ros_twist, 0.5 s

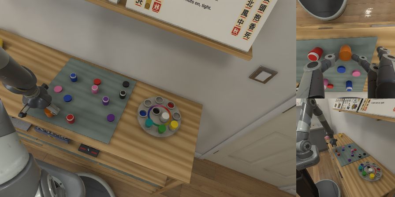R 410 255 65, 14 -2 -99, 10 100 -1, 36, tips 0 -31 176, 30 100 175, 0 28 177, -30 99 175. Base. Camera 85 -201 926, 57 1 -82, 29 -94 19

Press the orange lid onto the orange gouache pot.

twist: {linear: {x: 0.000, y: -0.001, z: -0.010}, angular: {x: 0.00, y: 0.00, z: 0.00}}
gripper: {position: 0.019}
thumb: {thumb_x: 0.000, thumb_y: 0.035, thumb_z: -0.015}
index: {index_x: 0.000, index_y: -0.006, index_z: 0.002}
middle: {middle_x: 0.000, middle_y: -0.051, middle_z: -0.026}
ring: {ring_x: 0.000, ring_y: -0.007, ring_z: 0.001}
cmd_vel: {linear: {x: 0.000, y: 0.000}, angular: {z: 0.000}}
